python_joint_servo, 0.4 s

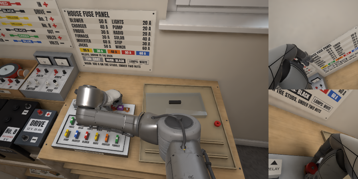R joints 59 20 -79 79 28 -89 114, 702 -52 58, 0 0 -100, 79 -61 0, 12, tips 16 32 133, 16 73 135, 7 47 76, -11 44 68. L joints 98 41 -49 94 69 -105 66, 688 71 619, 0 0 -100, -100 0 0, 104, tips 9 10 133, 25 -112 135, 7 -113 135, -11 -113 131. Torso joints 836. Base. Camera 257 -187 711, 65 4 -76, 2 -100 -3
right.servo_j([1.028, 0.352, -1.381, 1.371, 0.497, -1.558, 1.995])
right.gripper.move(0.012)
right.move_thumb(0.016, 0.032, 0.133)
right.move_index(0.016, 0.073, 0.135)
right.move_middle(0.007, 0.047, 0.076)
right.move_ring(-0.011, 0.044, 0.068)
left.servo_j([1.708, 0.723, -0.851, 1.635, 1.212, -1.834, 1.149])
left.gripper.move(0.104)
left.move_thumb(0.009, 0.010, 0.133)
left.move_index(0.025, -0.112, 0.135)
left.move_middle(0.007, -0.113, 0.135)
left.move_ring(-0.011, -0.113, 0.131)
torso.move(0.836)
base.move(0.000, 0.000, 0.000)

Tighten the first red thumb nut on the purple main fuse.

right.servo_j([1.028, 0.354, -1.386, 1.373, 0.495, -1.551, 1.986])
right.gripper.move(0.014)
right.move_thumb(0.016, 0.030, 0.133)
right.move_index(0.017, 0.073, 0.135)
